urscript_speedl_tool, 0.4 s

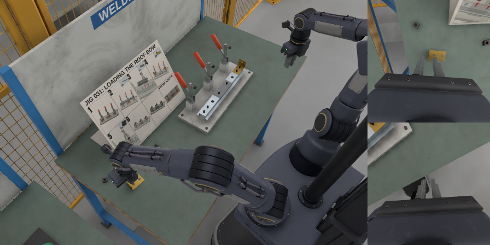R 457 923 972, 0 100 0, 85 0 52, 13. L -204 1010 468, -13 98 12, 69 0 72, 22. Base. Camera 1085, 0 81 58, 100 0 0

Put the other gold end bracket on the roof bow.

speedl(in_tool([-0.001, 0.000, -0.001, 0.00, 0.00, 0.00]), a=5) # right
rq_move(224) # right
speedl(in_tool([-0.009, 0.003, 0.042, 0.00, 0.00, 0.00]), a=5) # left
rq_move(205) # left
set_base([0.000, 0.000, 0.000])
